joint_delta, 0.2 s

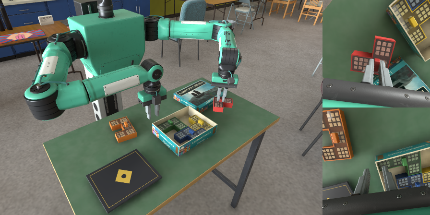R joints 87 29 -86 112 -92 93 90, 502 -61 108, 1 0 -100, 13 99 0, 28. L joints 90 47 -89 98 90 -91 -1, 612 259 116, 0 0 -100, -78 -63 0, 11. Torso joints 598. Base. Camera 1099 -500 681, -63 51 -59, 63 78 0

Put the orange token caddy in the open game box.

R494565504592509504548505 L497467502537504501715489 T501 B500500500
